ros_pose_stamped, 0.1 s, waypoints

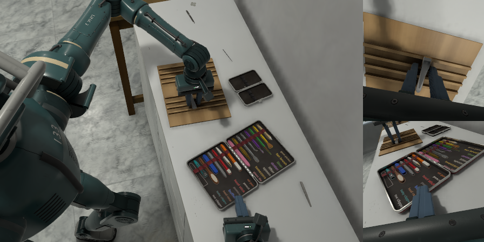R 536 100 816, -19 90 -40, 98 21 1, 0. L 364 414 816, 0 1 -100, -93 -36 0, 22. Base. Camera 422 -244 1747, -8 52 -85, 99 16 1
right_pose: {position: {x: 0.5359, y: 0.0996, z: 0.8162}, orientation: {x: -0.524, y: -0.651, z: -0.348, w: 0.426}}
right_gripper: {position: 0.0000}
left_pose: {position: {x: 0.3636, y: 0.4138, z: 0.8161}, orientation: {x: -0.826, y: 0.563, z: 0.002, w: 0.003}}
left_gripper: {position: 0.0220}
base: {forward: 0.0000, left: 0.0000, turn_left: 0.000}

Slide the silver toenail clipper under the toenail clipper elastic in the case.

right_pose: {position: {x: 0.5354, y: 0.0991, z: 0.8120}, orientation: {x: -0.525, y: -0.653, z: -0.345, w: 0.423}}
right_gripper: {position: 0.0002}
left_pose: {position: {x: 0.3642, y: 0.4141, z: 0.8166}, orientation: {x: -0.829, y: 0.559, z: 0.002, w: 0.002}}
base: {forward: 0.0002, left: -0.0002, turn_left: -0.001}
